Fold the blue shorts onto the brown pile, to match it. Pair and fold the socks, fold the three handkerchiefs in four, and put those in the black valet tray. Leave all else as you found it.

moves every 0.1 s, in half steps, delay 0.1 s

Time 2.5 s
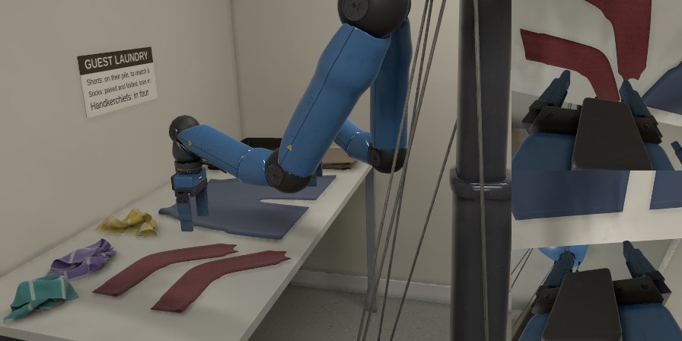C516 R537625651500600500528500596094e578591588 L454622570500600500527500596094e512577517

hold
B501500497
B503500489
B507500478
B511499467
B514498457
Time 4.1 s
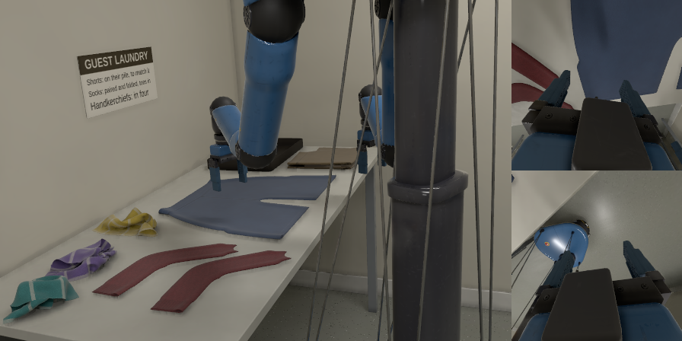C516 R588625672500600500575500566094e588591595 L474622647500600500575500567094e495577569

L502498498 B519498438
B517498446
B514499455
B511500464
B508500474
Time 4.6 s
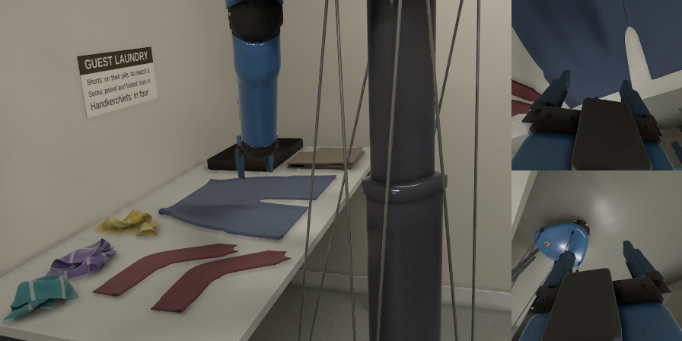C516 R609625671500600500587500549094e593591597 L493622672500600500587500549094e497577591

B505499485
hold
hold
hold
hold
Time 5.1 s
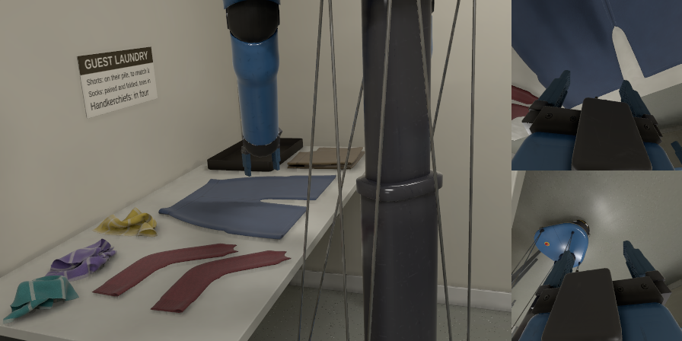C516 R613625671500600500589500546094e595591597 L497622675500600500589500546094e498577597

hold
hold
hold
hold
R490498502502498502500 L490486500505498503500
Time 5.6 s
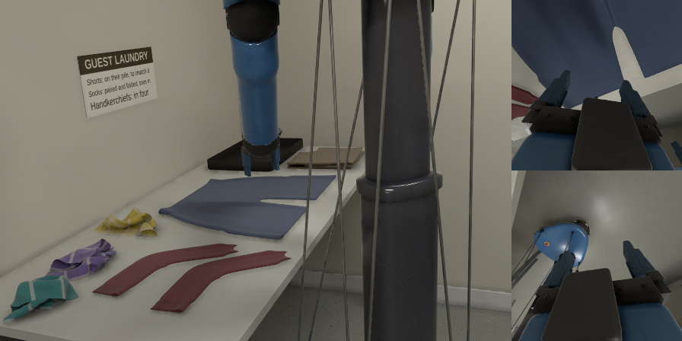C516 R613625671500600500589500546094e595591597 L497622675500600500589500546094e498577597

R479498506505496505494 L476472501511496506494
R466496511507494507500 L462460504517494511500
R456494513510492508489 L452448506521492514489
R448494513512490510500 L444440505524490517500
R441494512513490512494 L442436506526490519495
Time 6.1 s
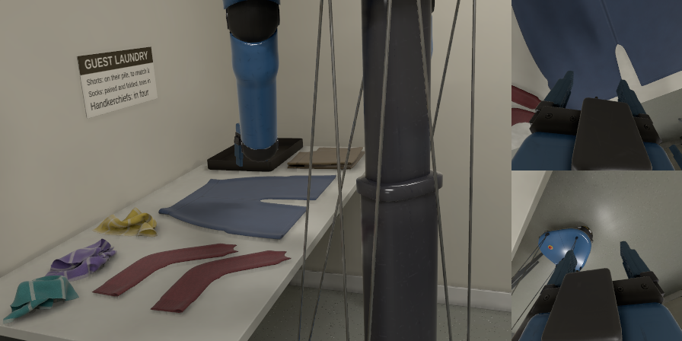C516 R604624673494600507586502551083e595591595 L487611676490599514586501551083e497579593

R439492511513490514500 L442436506528490519500
R438492509513488512495 L442438506528490519495
R438492509513488512500 L444440504528490519500
R436490507513490512496 L444444504528488519497
R434490506510490510500 L444446505526490519500
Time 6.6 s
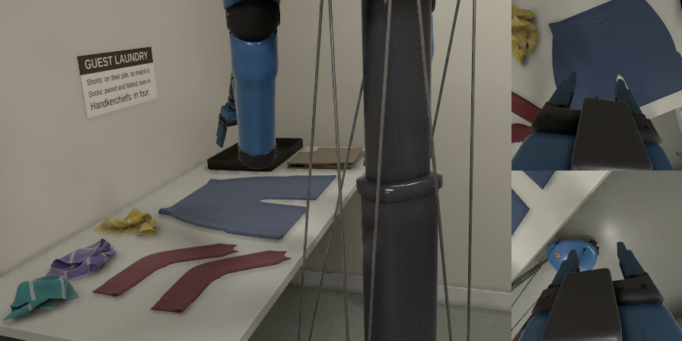C516 R587622676482597517580504560068e594591591 L471594678471588538580501559070e495582587

R433490502508488509496 L446446505525490521500
R430490496505488505500 L448448505525492521500
R426490489502488502497 L448450505525492523500
R422488479500488500500 L447450503525492523500
R419486472500488500496 L449450502525492523500
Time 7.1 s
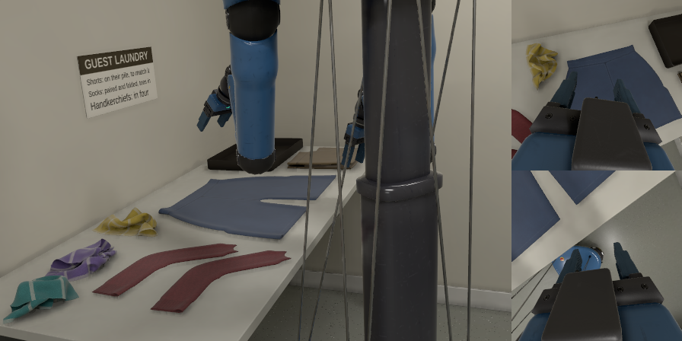C516 R567619675476595520573504569061e596591589 L456580679451569554575501566070e494584582

R415486466500488500500 L451454502525492523500
R414486459500490500497 L451456502526492525500
R411484453500490500500 L451456502526492525500
R408484450500488500497 L453458501523494524500
R410484449500488502500 L458462503523494522500
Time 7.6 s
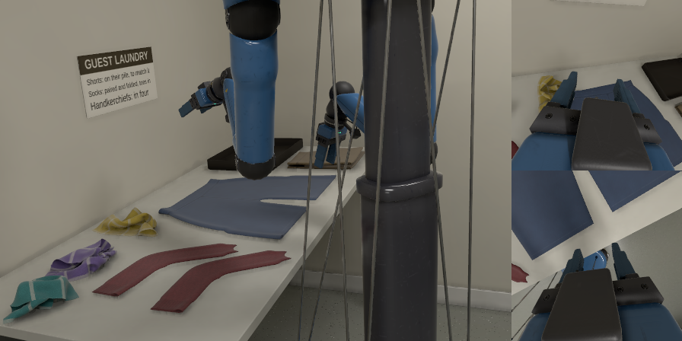C516 R543615663475595518565503576051e598591591 L443567679434541563569502572070e494586577

R418486450500490502500 L462466502521494520500
R437490460500492500500 L471474500517496515500
R455492472500494500500 L482484500513496512500
R478496484 L490492500
R495498495500498500503
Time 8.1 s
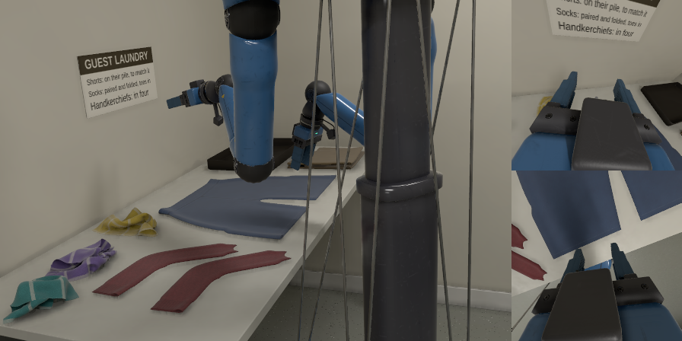C516 R525612652474595517559502581051e596591596 L434560680427521564566500575070e493587574

hold
hold
hold
R500500500500500500503
R500500500500500500495
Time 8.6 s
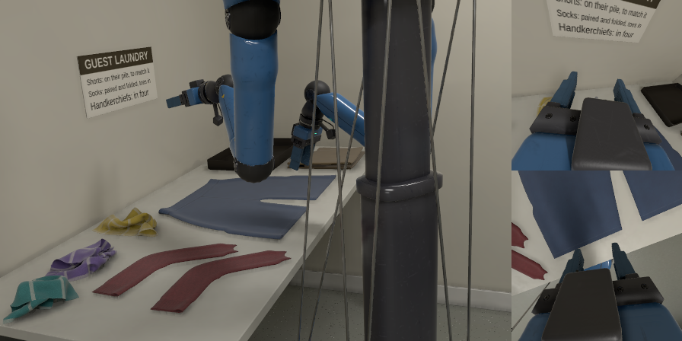C516 R525612652474595516559502581054e596591596 L434560680426521564566500575070e493587574

hold
hold
R500504500 L500504500
R500514500e500516500 L500516500e500516498
R500530500e500534500 L500530498e500534500
R500544500e502542500 L500544500e500544498
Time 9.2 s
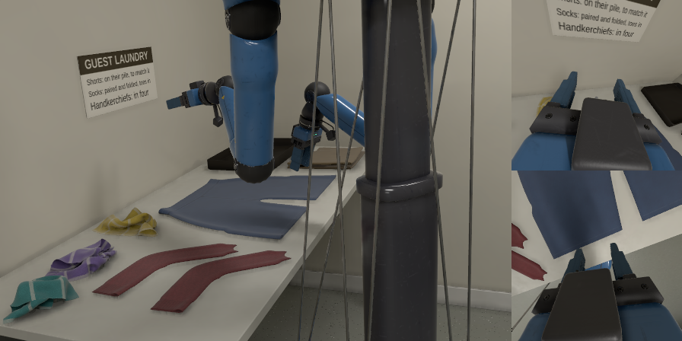C516 R525614652474595516559502581049e596592596 L434561680426521564566500575070e493588574

R500552500e504542497 L500552500e501544494
R500550500e504542497 L500548500e501542496
R500542500e500540500 L500540500e500540498
R500536500e500540500 L502536500e500540500
R500536500e500540500 L502538500e500540500
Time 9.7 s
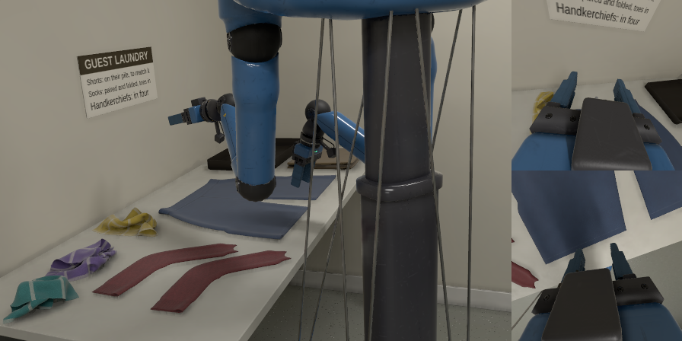C516 R525627652474595516559502581049e596604595 L434574680426521564566500575070e493600573

R500534500e498540500 L500534500e500540502
R500524500e495538503 L500524500e499536506
hold
hold
hold
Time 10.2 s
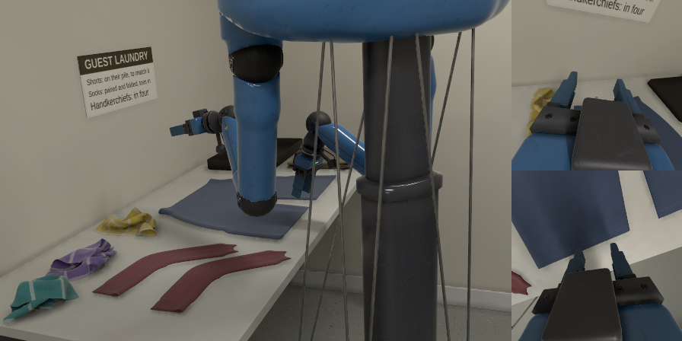C516 R525634652474595516559502581049e595614596 L434582680426521564566500575070e493609574

hold
hold
R497500495498500500500 L494506501497498496503
R492500491498498500500 L488512502494496491495
R487500486498496498500 L480520502491494486500
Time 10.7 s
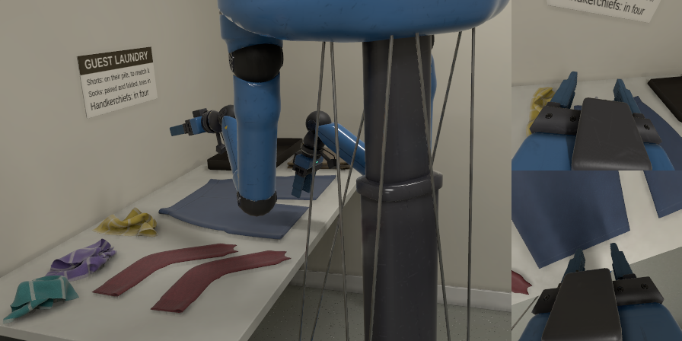C516 R525634652474595516559503581049e595613596 L434582680426522564565500576070e493609575

R482502481496496499503 L476528503486494480492
R479502476496496499500 L474536503483492477500
R480504471496494499500 L474544501483490475496
R479504468496494499497 L474548503483490475500
R479504466496496499494 L476550503483490475496
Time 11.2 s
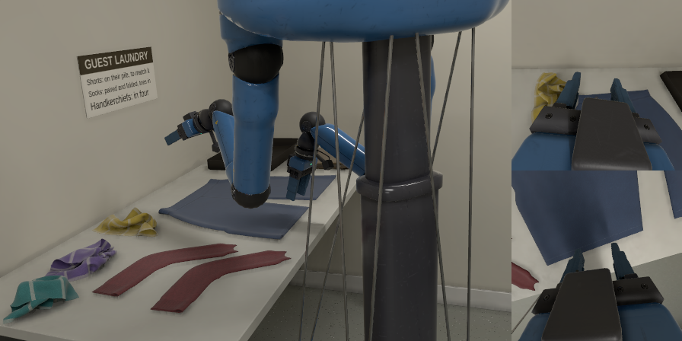C516 R520635646474596512555505583052e594613597 L427591680428544554560498580058e489605582

R479506466496494499500 L478552502483490475500
R478506464495494497493 L480556502482490473496
R478506462493494497500 L482558500482490473500
R478508462494494499500 L482560500483490475497
R479510459495494497500 L484564501483490475500
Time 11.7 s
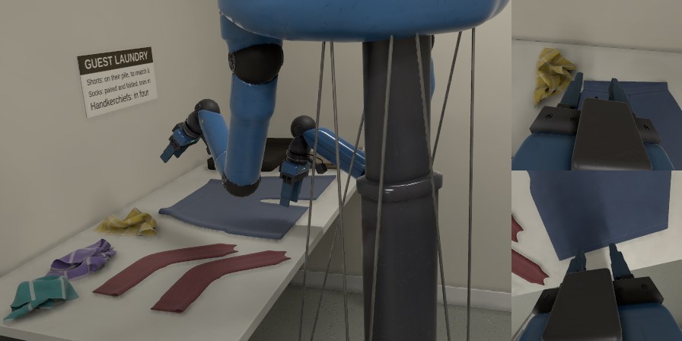C516 R514637636476597506551507586045e592613598 L421606681438568538551499586050e483600591

R479510455497494495496 L488568500485490475497
R478514453498494492500 L488574500486490472500
R478516452498494492500 L488580500488490472497
R478516452496494493500 L490580500489490476500
R478516453496496493500 L494574499489490478500
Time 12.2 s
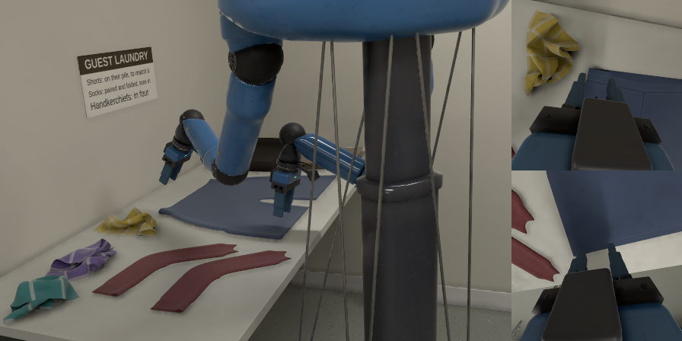C516 R508640624481598503546506588041e589613599 L417626681454586522542500591041e476594598

R484514464497496495500 L496558499492492481500
R491508475497496496503 L498540500495496487500
R495504487 L500520500
L500504500500500498503
hold
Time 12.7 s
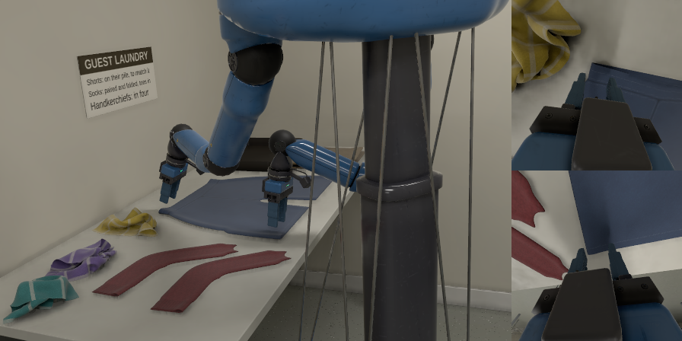C516 R504643615486599500544506590041e586613599 L416641681467593513537500593041e471589602

R502500500500500500495 L500498500
L500500500500500500496
hold
R500500500500500500505
L500498500500500500506
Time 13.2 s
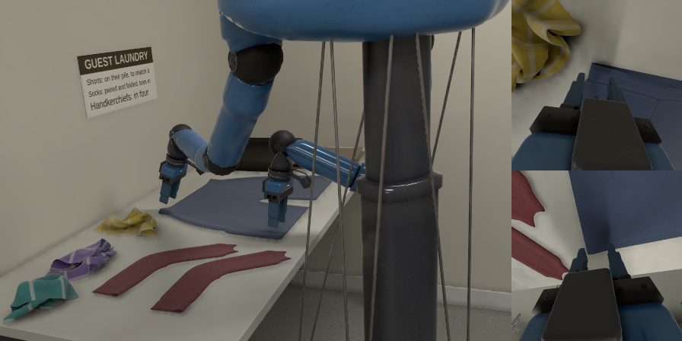C516 R504644615486599500544506590039e586613599 L416641682467593513536500593044e471589603

hold
hold
hold
R500504498 L500506500
R500510498501502496500 L499514504
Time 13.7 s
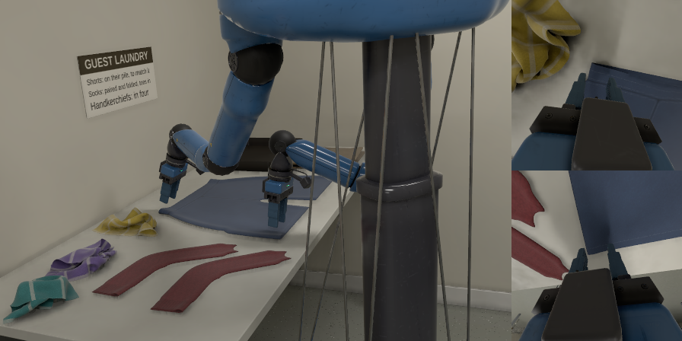C516 R504644615486599500544506590039e586613599 L416641682467594513536500593040e471589603

R500516500501502494500 L497520507
R498520500500502492500 L498526509500502502500
R498522500500502490500 L498530509
R498520500500500492500 L496528509
R500516500501500494500 L495522507
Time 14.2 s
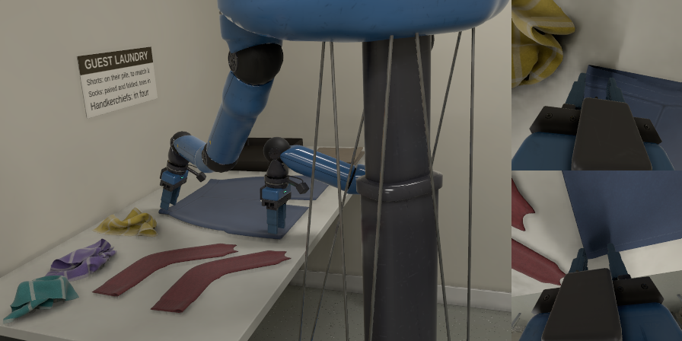C516 R504649615493600501546502589039e583612599 L415648684466593513537500593040e471587604

R500512500501502496500 L499514504502502500500
R500506500 L500506502
L500502500500500500500
hold
hold
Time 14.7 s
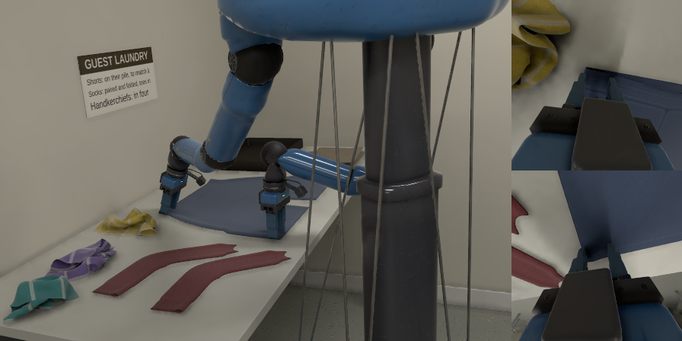C516 R504651615496600501546501589039e582612599 L414651685466593514538500593040e470585606

hold
R500502500 L500502500
hold
L498502500
R500502500 L498504500
L498504500
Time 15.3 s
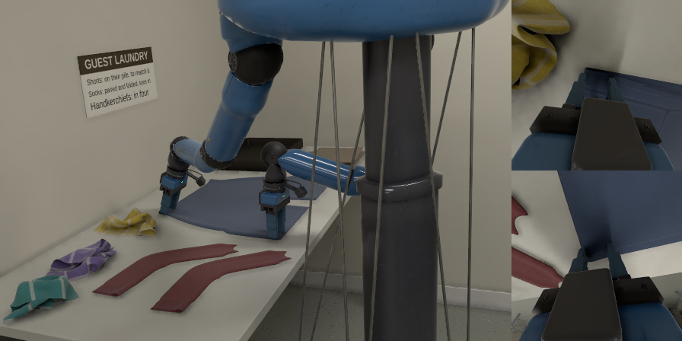C516 R504652615496600501546501589039e582612599 L414651685467593514538500593040e470585606

R500502500
R500502500 L498502500
R500504500 L498504500
R500504500
hold
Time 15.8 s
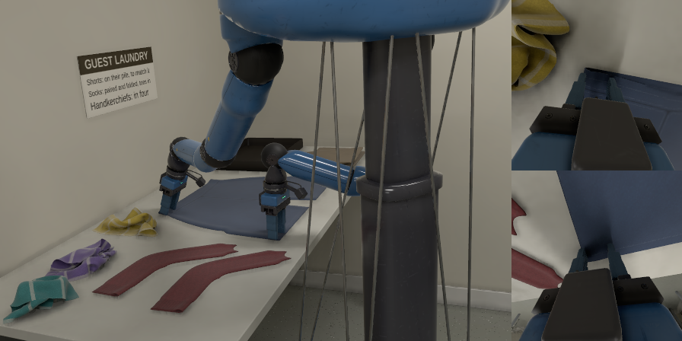C516 R504652615496600501546501589039e583612599 L414652685467593514538500593040e469584606

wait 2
R500502500
R500504500
R500504500 L498506500
hold
R500504500 L500504500
R500506500500500498494 L500504500500500500493
R500504500
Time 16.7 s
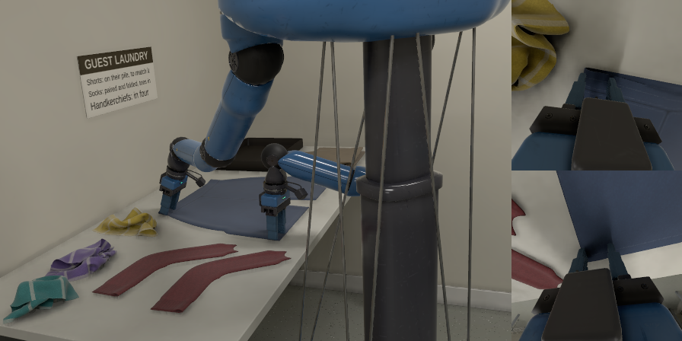C516 R504653615496600502546501589039e583612599 L414652685467593514538500593040e469584606

L498506498
L498506500500500500504
hold
hold
R500506500498500500494 L500506498498500500493
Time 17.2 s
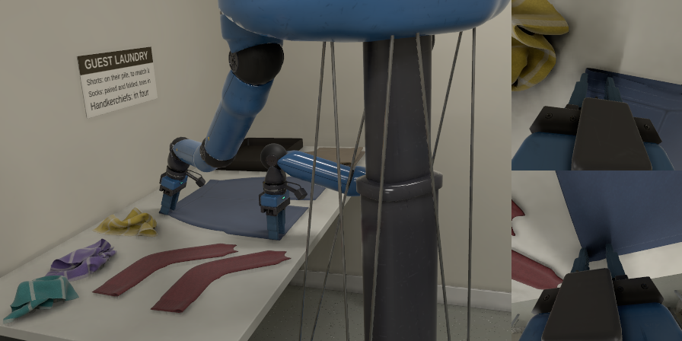C516 R504653615497600502546500589034e582612599 L414652685467593514538499593034e469584606

L500506500
R500504502500500500493 L500506502500500500490
R503506504 L501506504
R503504505500500500495 L501506504500500500490
R503504505 L501506504500500500490
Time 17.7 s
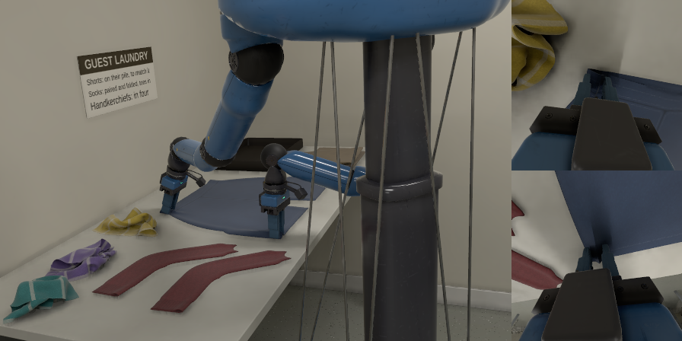C516 R504653616496600502546500589021e582612599 L414652685466593514538499593024e469584607

R503506505498500500494 L501506504498500500495
R503506505 L503506505
R503504505500500500496 L503508505500500500495
R503506505 L501506506
R503506505 L501506506500500500495
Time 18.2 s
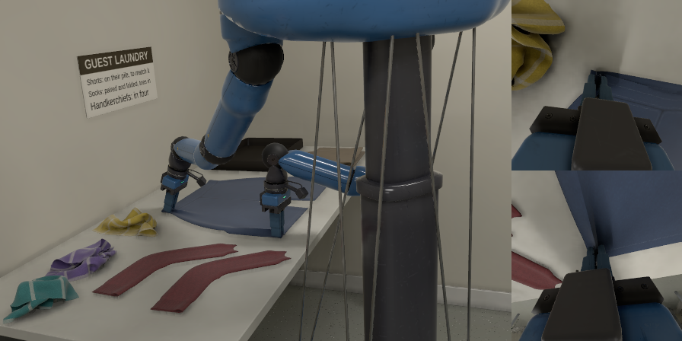C516 R505653617496600501546501589007e583612599 L415652687466593514538500593010e469582608

L501506506500500500495
R503506505 L503506505500500500495
R506506507 L503508505
R505504505 L501508506
R503504504
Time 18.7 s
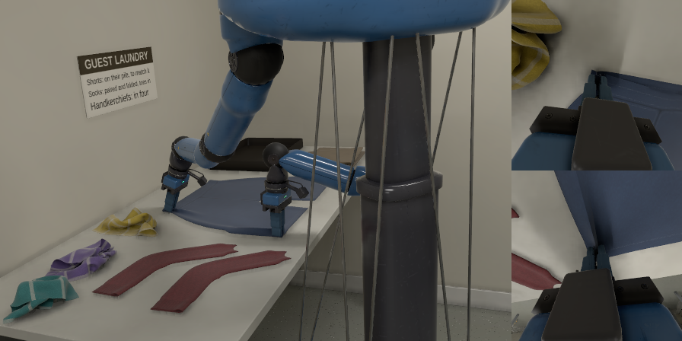C516 R505653618496600501546501589007e583612599 L415652688466593514538500593009e469581609

hold
hold
R503494504500502502500 L502500502
R506484507502502508500 L505494503498502500500
R506468509501502514500 L506482507498504500500
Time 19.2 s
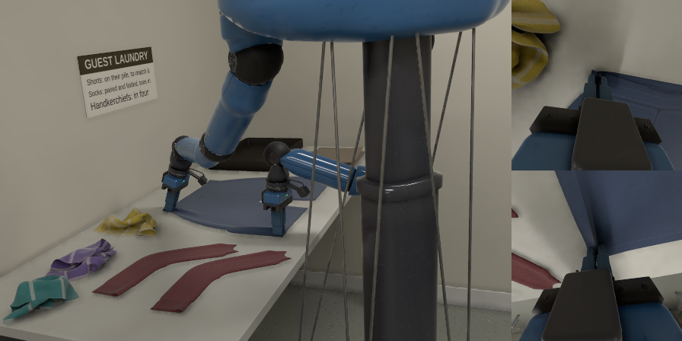C516 R506652619494600502547501588007e584613599 L415651688466593514538500593009e469581610

R508456511502504518500 L506472509498506502500
R511450512504506520500 L509468506498506502500
R511448516504506520500 L510468508498506502500
R514448518504506520500 L510470510498506502500
R515448521504508518500 L511472512500508500500
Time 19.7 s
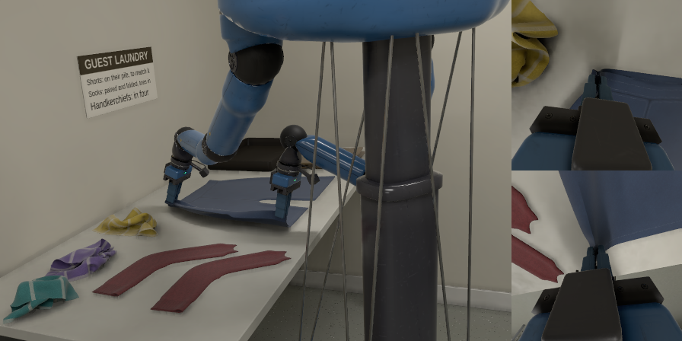C516 R509639623477597505550507586007e591613598 L418644691466593514543502590009e470581610

R515450523503508516500 L513476512500510500500
R515452523503508516500 L515478511498510500500
R517454523505508515500 L515478513498508500500
R517460523505508513500 L513480512500508500500
R514470520502506510500 L510486510500506500500
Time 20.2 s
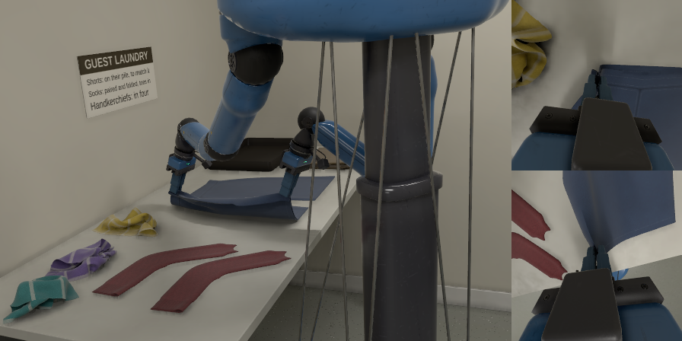C516 R513625629463592511555512583007e597613596 L421637694467593516551503586009e472581611

R509480512502504508500 L507492507500504500500
R503490505 L503496504
R500496502
L500498500
hold
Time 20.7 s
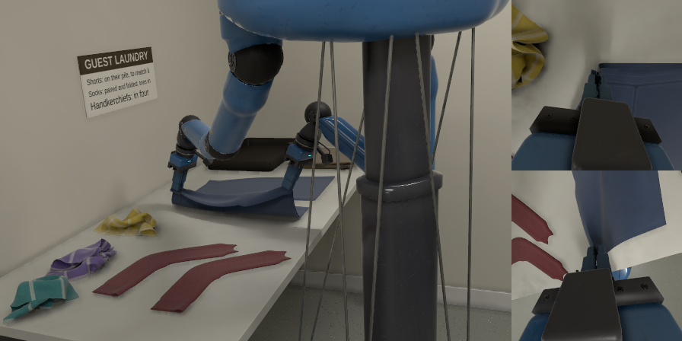C516 R514622632459590513556514582007e598613595 L422636695467593517553503585009e472581611

hold
hold
hold
hold
hold
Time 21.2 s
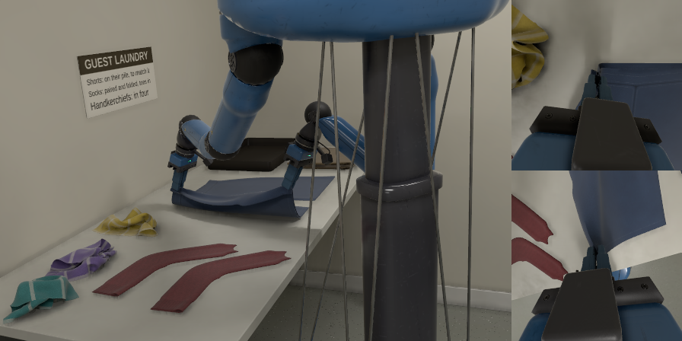C516 R514622632459590513556514582007e598613595 L422636695467593517553503585009e472581611

hold
B501497501
B504491504
B507484508
B511478511
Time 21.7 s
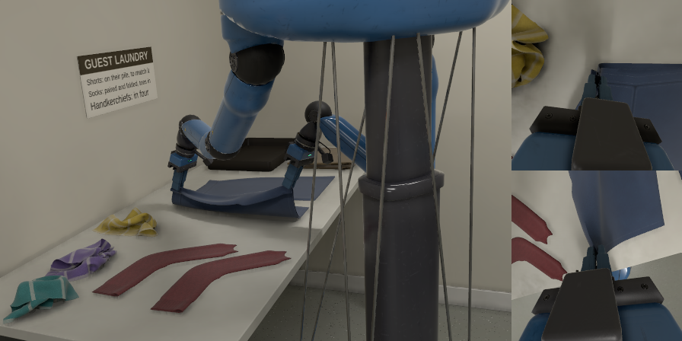C516 R515622633459590513555514582007e599613597 L423636696467593517552503585009e473581612

B514471514
B517464517
B519458520
B522454523
B524450525
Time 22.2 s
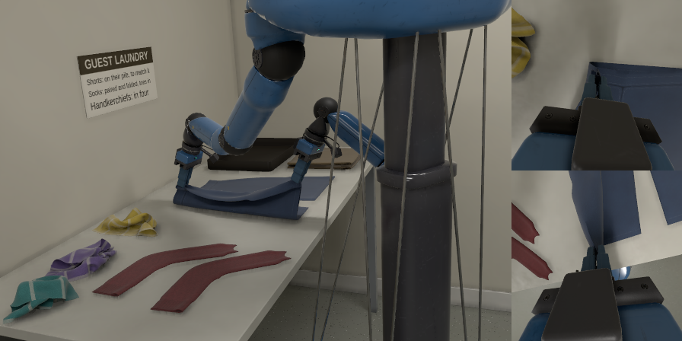C516 R523622647458590510550514585007e608613614 L427636704466593515546503589009e481581623

B526446527
B527442528
B529440529
R502500502 B530439530
B530438531
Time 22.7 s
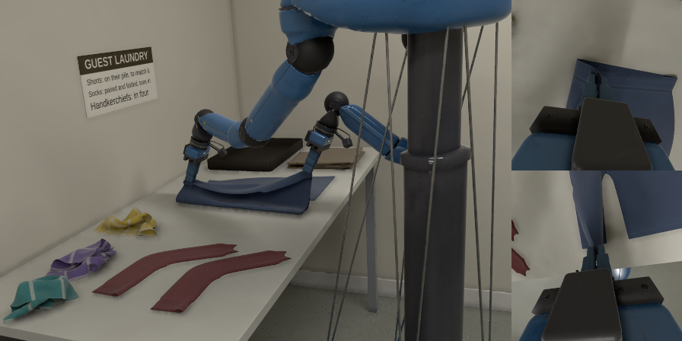C516 R533622672457590505541514590007e621613647 L432636718465593511537503593009e494581642

B530437531
B530438530
B529440530
B528443529
B526445527
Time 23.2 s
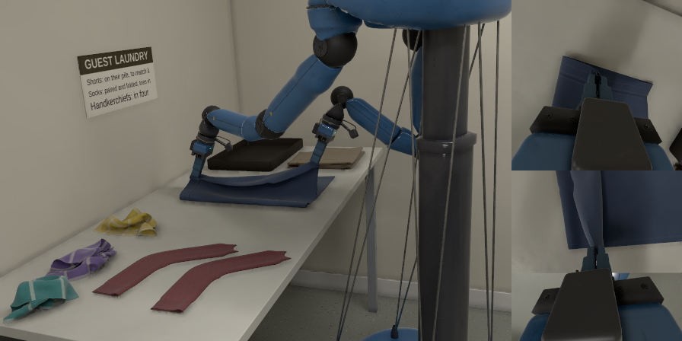C516 R542622700457590500530514594007e632613686 L435636733464593506525503597009e506581666

B524449524
B522454522
B520459520
B516464518
B513470515
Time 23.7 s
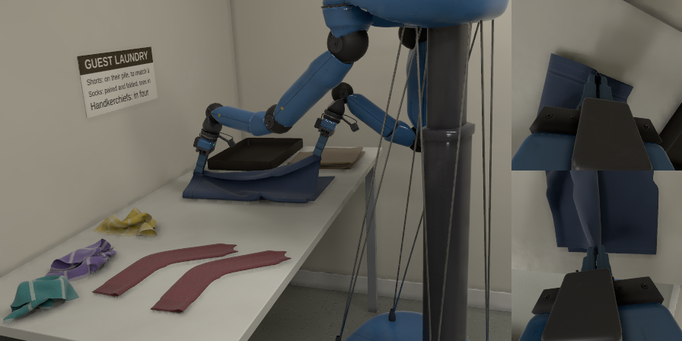C516 R546622722457590496521514597007e637613717 L436636746463593503517503599009e514581685

B511477511
B508484508
B504491505
hold
hold
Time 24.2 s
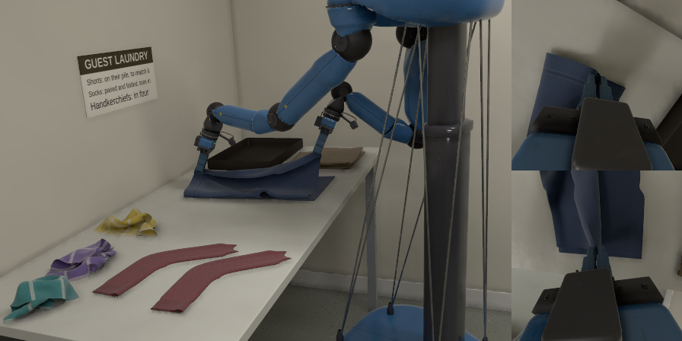C516 R547622730457590494518515597007e638613730 L437636750463593502513503599009e516581693

hold
hold
hold
R505508505496500499500 L503502505498502502500
R512516508493502497500 L507506505497506507500
